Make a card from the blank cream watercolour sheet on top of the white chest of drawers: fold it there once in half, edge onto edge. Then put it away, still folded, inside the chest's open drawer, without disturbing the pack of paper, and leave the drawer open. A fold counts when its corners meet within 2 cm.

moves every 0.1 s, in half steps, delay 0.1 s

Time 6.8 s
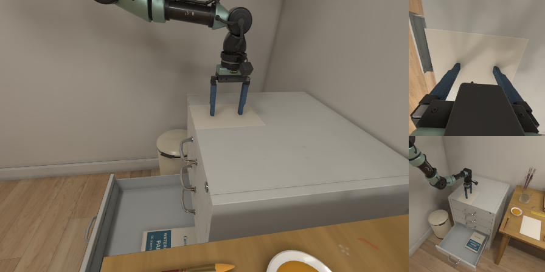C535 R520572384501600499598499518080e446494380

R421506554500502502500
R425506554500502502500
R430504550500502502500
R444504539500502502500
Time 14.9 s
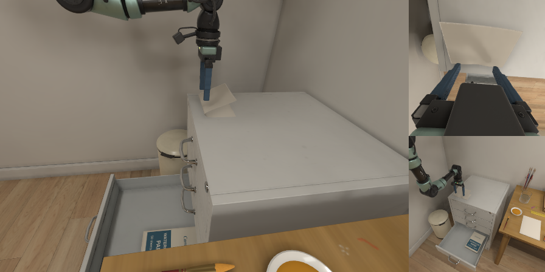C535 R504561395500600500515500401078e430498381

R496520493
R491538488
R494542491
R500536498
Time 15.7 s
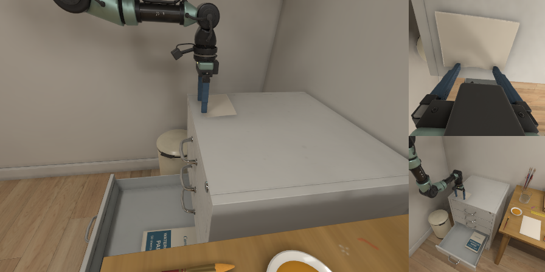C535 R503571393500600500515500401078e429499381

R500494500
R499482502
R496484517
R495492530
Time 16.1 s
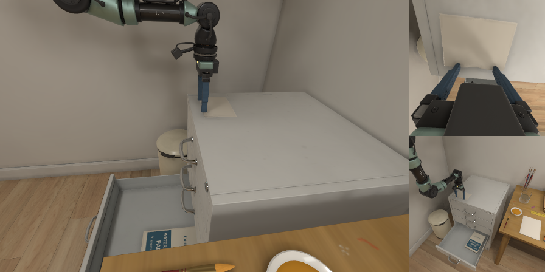C535 R503570393500600500515500401078e429499381

R497510523
R500526508
R500520500
R500506500
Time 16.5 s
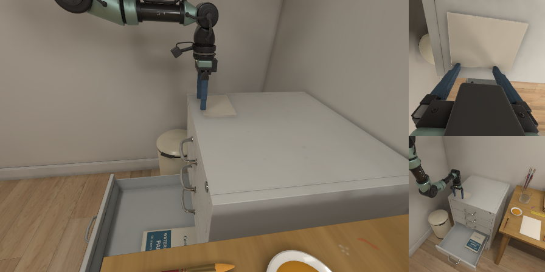C535 R502571398500600500515500401078e429499381

R500492500
R501482494
R504484464
R508492440
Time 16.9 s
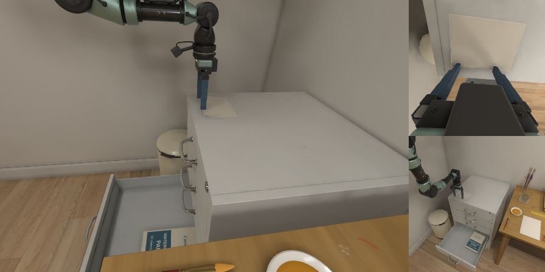C535 R502569397500600500515500401078e429499381

R506512455
R502526485
R502520500
R500504502
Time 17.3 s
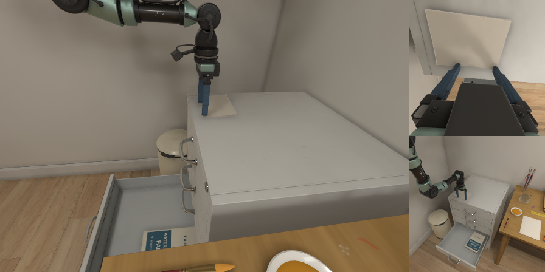C535 R504571389500600500515500401078e429499380

R504480507
R508458515
R507466513
R501488504
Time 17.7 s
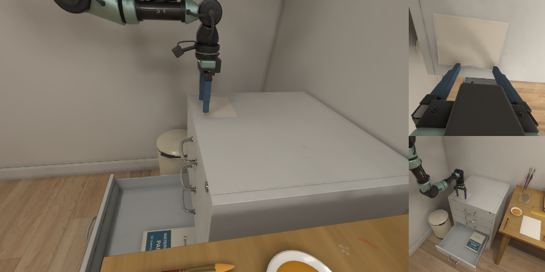C535 R505567390500600500515500401078e430499381

hold
hold
R499498502496472499500
R495496505491442498500
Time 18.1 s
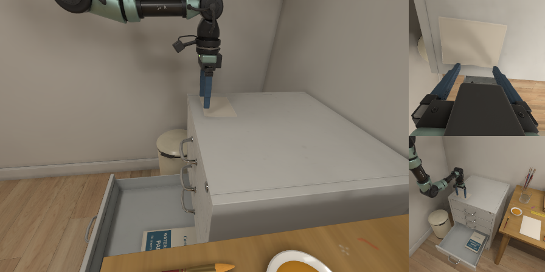C535 R505565391500600500518500402078e430499381

R493496506488426495500
R492498508487416491500
R490504509487408489500
R492508508489406488500
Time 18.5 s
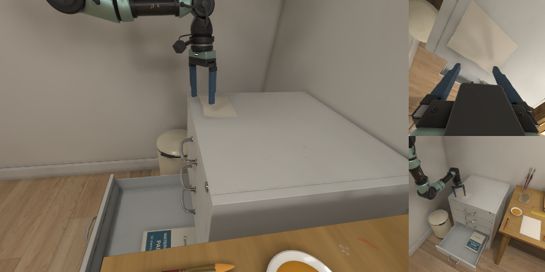C535 R503565392508599493570489429078e425499380

R492512508492408485500
R492516508494412485500
R493518506499420486500
R495518505500434490500e465498492
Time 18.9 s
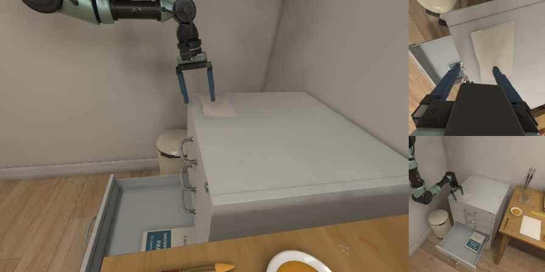C535 R501568394523597497597477490078e415499376

R497512503501462494500
hold
hold
R500500500500500500500
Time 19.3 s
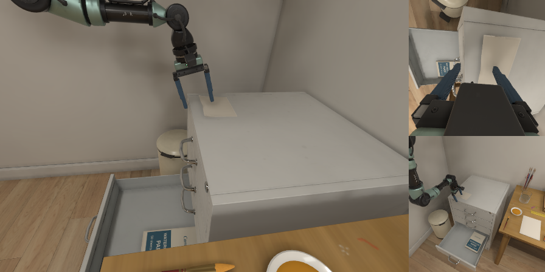C535 R501570394527596504595473513078e411499375

R500500500500500498500
R498504500501502494500
R498510500502502491500
R500518500501500494500
R500524500
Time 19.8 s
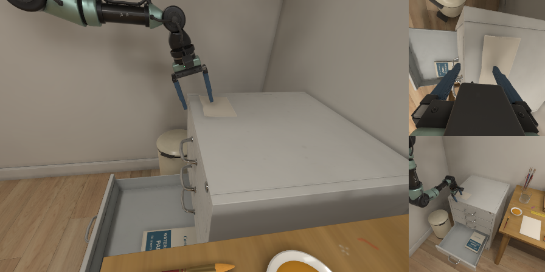C535 R500571395531595504594469512078e408499374

R500522500
R498516500501500496494
R489510498502500485500
R476510496503500477492
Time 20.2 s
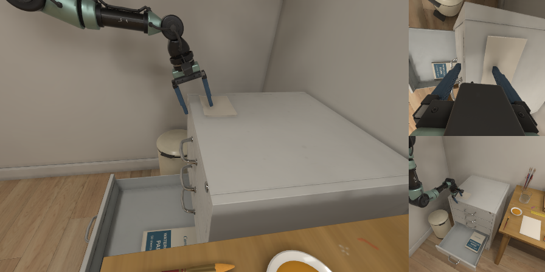C535 R501575395534594504593466512073e408499374

R474510496503502470500
R474510496503502468492
R474508496505500468500
R474510494505500470492
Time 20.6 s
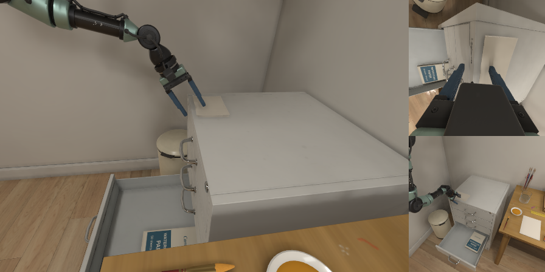C535 R497575394554584506583446511058e395495370

R474508496503500470500
R474510496503500470479
R485500499504500472500
R490498500503500477475
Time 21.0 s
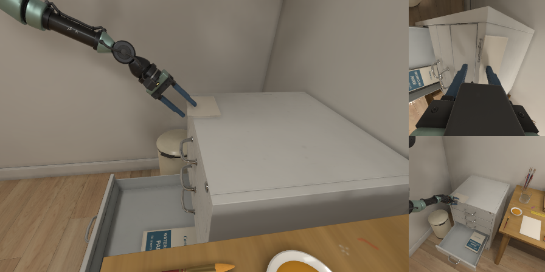C535 R493575393574567509566426509038e385491372

R498492500502500481500
R496490499501500487482
R498486500502500489500
R494490499501500494500
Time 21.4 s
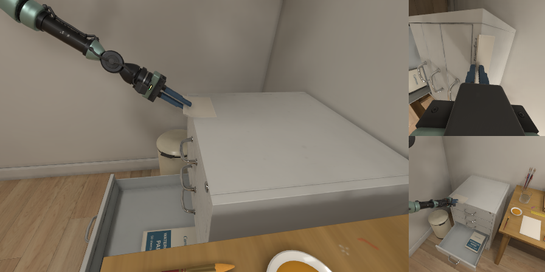C535 R493571393584553511553415507003e381490379

R498492499501500496500
hold
R500500500
hold
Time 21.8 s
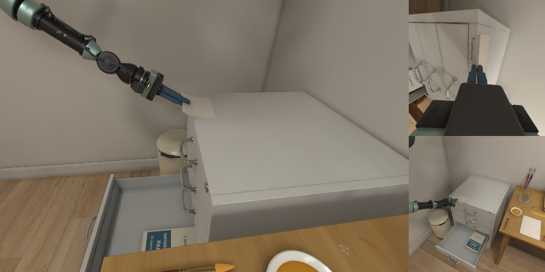C535 R492570393586550511549413506002e380489381

hold
R477490497
R453480491500500502500
R434486483499500506500
R423500473497498513500
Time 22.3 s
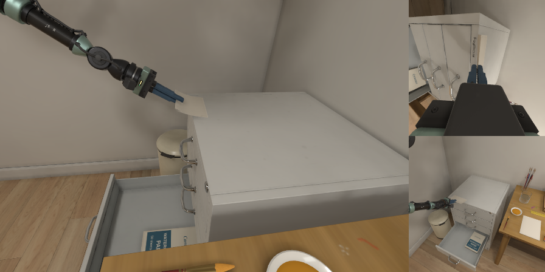C535 R485567392585551511551414506002e375486380

R418514469497498519500
R420526466497498521500
R428544468497498519500
R446562472498498517500
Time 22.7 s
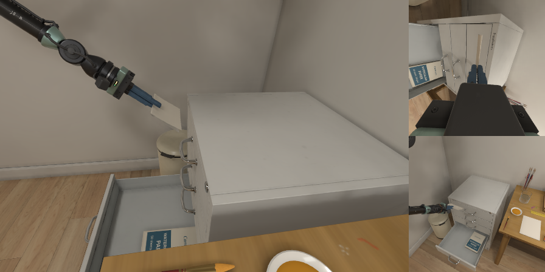C535 R467571385577563511562422510002e366478371

R468580479499500513500
R490586486498500509500
R500578490498500507500
R500562492499500506500
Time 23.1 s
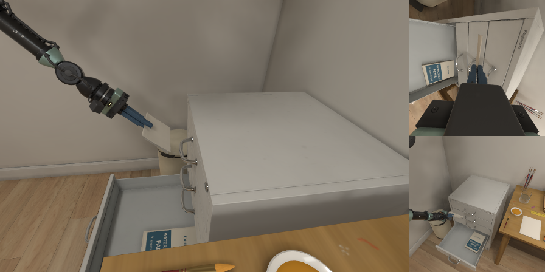C535 R462589381572569511568428511002e371482370

R499536496
hold
hold
hold
R500502500
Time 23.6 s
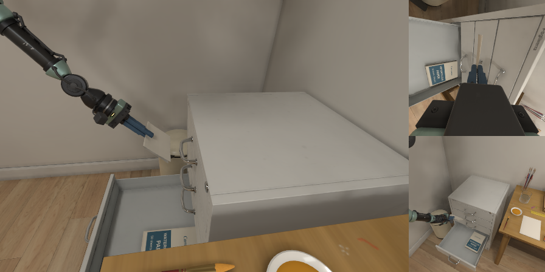C535 R462595380570571511570429511002e377486371

R500508500e501508496
R500516500e499516496
R500524500e498524499
R500530500e498532499
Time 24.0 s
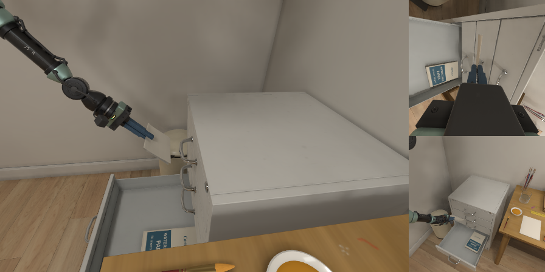C535 R462598380570571511570429511002e377488371

R500538500e500538498
R500546500e502544501
R500552500e507548504
R500550498e505546503
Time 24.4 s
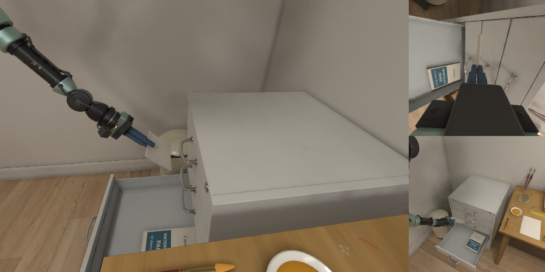C535 R462607380570570511570429511002e377497371

R500544500e502544501
R500540500e500542500
R500540500e500540500
R500538500e500540498
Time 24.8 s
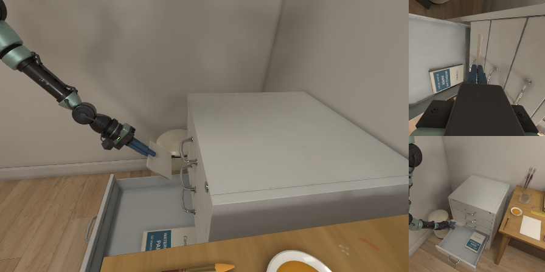C535 R462617380570571511570429511002e378507372

R500540500e500540500
R500540500e500540500
R502540500e502540500
R500540500e500540500
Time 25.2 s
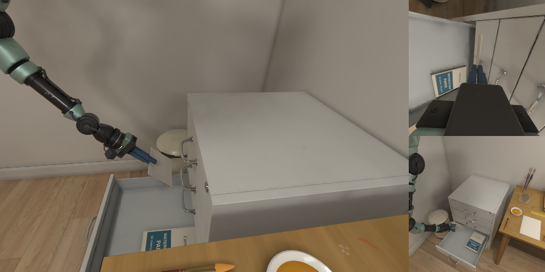C535 R462626380570570511570429511002e378516372

R500538500e498540499
R500540500e498540499
R500544500e502542500
R500542500e500540500
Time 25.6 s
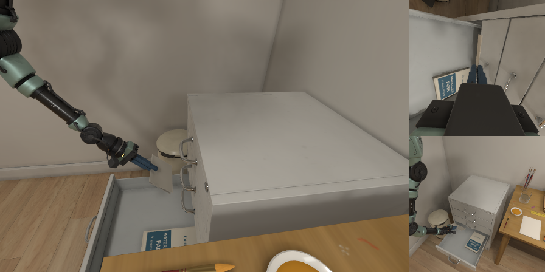C535 R462635380570571511570429511002e378525371

R500540500e500540500
R500538500e498538499
R500538500e498540500
R498540500e498540500
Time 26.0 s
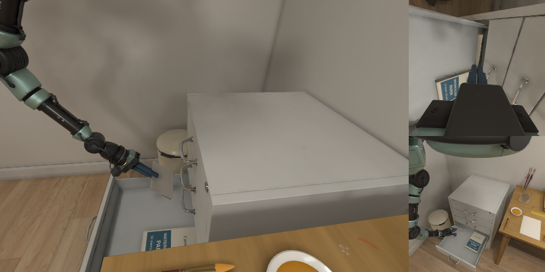C535 R462644380570571511570429511002e378534371

R500540500e500540498
R500542500e502540500
R500540500e500540500
R500540500e500540500
